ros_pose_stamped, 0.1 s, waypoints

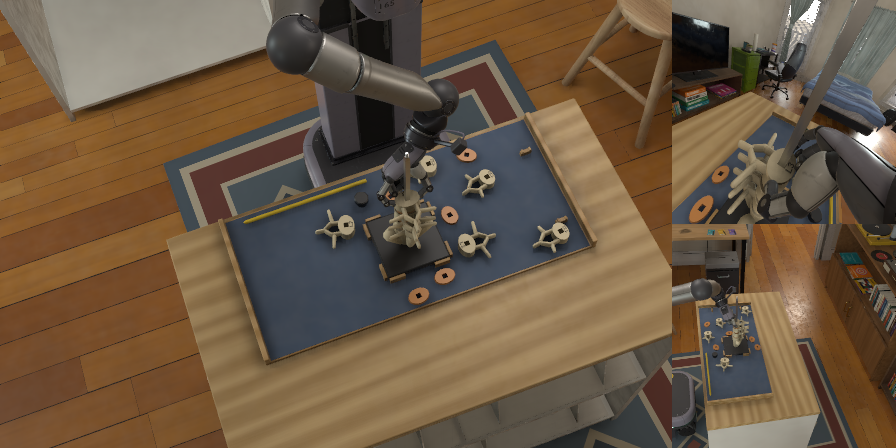R 476 -116 978, 49 1 -87, 0 -100 -1, 26, tips 14 14 92, 13 66 92, 5 37 53, -9 36 47. Base. Camera 1181 -386 2475, -43 8 -90, 33 94 -7
pose: {position: {x: 0.4762, y: -0.1155, z: 0.9782}, orientation: {x: -0.967, y: 0.002, z: -0.256, w: 0.004}}
gripper: {position: 0.0257}
thumb: {thumb_x: 0.0144, thumb_y: 0.0136, thumb_z: 0.0916}
index: {index_x: 0.0130, index_y: 0.0664, index_z: 0.0916}
middle: {middle_x: 0.0053, middle_y: 0.0374, middle_z: 0.0529}
ring: {ring_x: -0.0086, ring_y: 0.0363, ring_z: 0.0468}
base: {forward: 0.0000, left: 0.0000, turn_left: 0.000}

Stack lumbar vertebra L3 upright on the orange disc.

pose: {position: {x: 0.4763, y: -0.1152, z: 0.9776}, orientation: {x: -0.967, y: 0.002, z: -0.255, w: 0.005}}
gripper: {position: 0.0332}
thumb: {thumb_x: 0.0135, thumb_y: 0.0067, thumb_z: 0.0931}
index: {index_x: 0.0130, index_y: 0.0726, index_z: 0.0945}
middle: {middle_x: 0.0053, middle_y: 0.0369, middle_z: 0.0538}
ring: {ring_x: -0.0086, ring_y: 0.0358, ring_z: 0.0478}
base: {forward: -0.0001, left: 0.0001, turn_left: 0.000}
